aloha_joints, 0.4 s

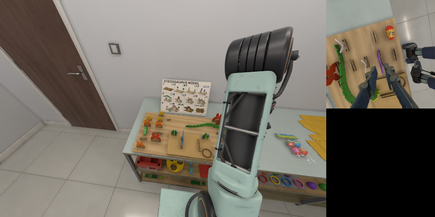R joints -4 33 -43 114 31 45 33, 406 -230 154, 0 -1 -100, -100 2 0, 22. Torso joints 353. Base. Camera 2 145 735, 73 9 -68, 12 -99 0
[-0.065, 0.570, -0.758, 1.989, 0.547, 0.790, 0.579, 0.16, 0.353, 0.000, 0.000, 0.000]

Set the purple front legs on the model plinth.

[-0.016, 0.632, -0.694, 2.005, 0.610, 0.714, 0.529, 0.16, 0.353, 0.000, 0.000, 0.000]
